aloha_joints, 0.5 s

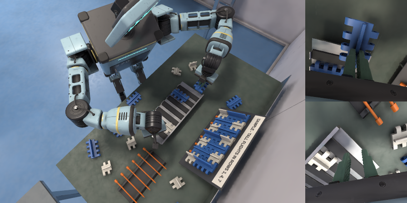R joints 124 21 -92 81 -84 91 -110, 565 -90 99, 0 0 -100, -17 -99 0, 24. L joints 138 62 -105 118 -81 88 -13, 441 302 108, 0 0 -100, 92 38 0, 5. Torso joints 396. Base. Camera 762 -196 962, -38 20 -90, 48 88 -1
[2.402, 1.089, -1.833, 2.060, -1.408, 1.538, -0.230, 0.05, 2.156, 0.360, -1.607, 1.407, -1.473, 1.589, -1.925, 0.22, 0.396, 0.000, 0.000, 0.000]

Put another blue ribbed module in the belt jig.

[2.356, 0.793, -1.786, 1.947, -1.371, 1.495, -0.739, 0.00, 2.156, 0.640, -1.633, 1.492, -1.487, 1.577, -1.444, 0.22, 0.396, 0.000, 0.000, 0.000]
